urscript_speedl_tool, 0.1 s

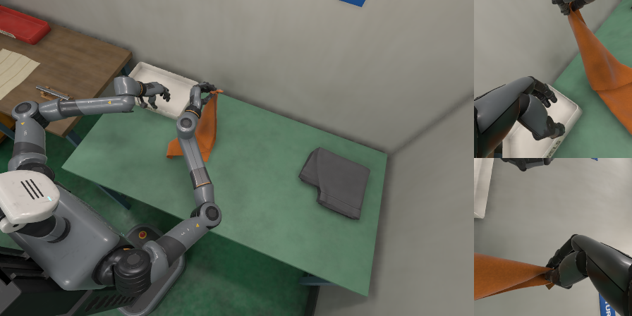R -47 876 739, 72 33 61, -43 -47 77, 0, tips 17 36 124, 24 52 125, 6 53 125, -13 47 121. L -279 982 753, 4 100 5, -67 7 -74, 46, tips 17 -16 124, 26 -78 125, 6 -78 125, -15 -77 121. Base. Camera 1162, 7 90 44, 100 -8 0

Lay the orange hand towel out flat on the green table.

speedl(in_tool([-0.007, -0.003, -0.002, -0.07, 0.12, 0.06]), a=5) # right
rq_move(255) # right
set_thumb([0.000, 0.000, 0.000]) # right
set_index([0.000, 0.000, 0.000]) # right
set_middle([0.000, 0.000, 0.000]) # right
set_ring([0.000, 0.000, 0.000]) # right
speedl(in_tool([0.027, 0.007, 0.002, 0.00, 0.01, 0.09]), a=5) # left
rq_move(140) # left
set_thumb([0.002, -0.022, 0.006]) # left
set_index([0.000, 0.021, 0.000]) # left
set_middle([0.000, 0.000, 0.000]) # left
set_ring([0.000, 0.000, 0.000]) # left
set_base([0.000, 0.000, 0.00])
